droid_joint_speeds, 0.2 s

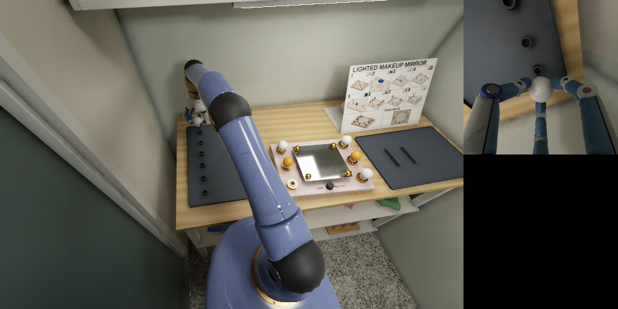R joints -19 57 -7 52 10 65 -29, 680 196 90, 10 9 -99, 75 65 13, 33, tips 0 -24 147, 22 13 147, -20 12 146. Torso joints 531. Base. Camera 13 140 706, 59 -9 -80, -15 -99 0

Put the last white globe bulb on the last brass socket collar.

[0.01, -0.10, 0.00, 0.19, 0.00, -0.09, -0.03, 0.87, 0.000, 0.000, 0.000, 0.000, 0.000, 0.000, 0.000, 0.000, 0.000, 0.000, 0.000, 0.000, 0.00]
